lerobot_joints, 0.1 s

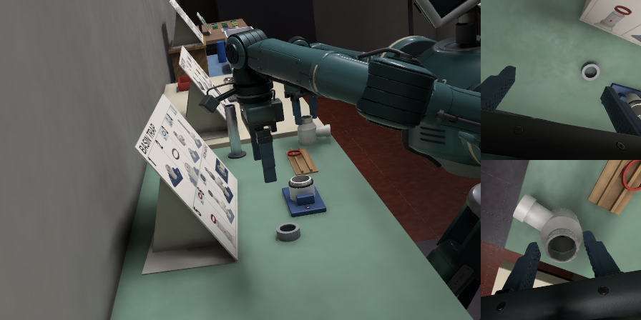R joints -57 66 78 109 -96 112 -128, 241 -560 80, 0 0 -100, 83 56 0, 56. L joints 116 26 -95 87 -67 98 -118, 463 91 205, 0 0 -100, 0 -100 0, 110. Torso joints 305. Base. Camera 580 1056 569, -7 -94 -34, -98 13 -15
{"right_j1.pos": -56.7, "right_j2.pos": 66.4, "right_j3.pos": 78.0, "right_j4.pos": 109.4, "right_j5.pos": -96.1, "right_j6.pos": 111.9, "right_j7.pos": -128.3, "right_grip.pos": 51, "left_j1.pos": 116.1, "left_j2.pos": 25.6, "left_j3.pos": -94.8, "left_j4.pos": 87.3, "left_j5.pos": -66.8, "left_j6.pos": 97.7, "left_j7.pos": -117.7, "left_grip.pos": 100, "t1.pos": 304.7, "forward.pos": 0.0, "left.pos": 0.0, "turn_left.pos": 0.0}

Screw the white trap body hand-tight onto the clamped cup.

{"right_j1.pos": -56.7, "right_j2.pos": 66.4, "right_j3.pos": 78.0, "right_j4.pos": 109.4, "right_j5.pos": -96.2, "right_j6.pos": 111.9, "right_j7.pos": -128.3, "right_grip.pos": 27, "left_j1.pos": 116.1, "left_j2.pos": 25.6, "left_j3.pos": -94.8, "left_j4.pos": 87.3, "left_j5.pos": -66.8, "left_j6.pos": 97.7, "left_j7.pos": -117.7, "left_grip.pos": 100, "t1.pos": 304.7, "forward.pos": 0.0, "left.pos": 0.0, "turn_left.pos": 0.0}
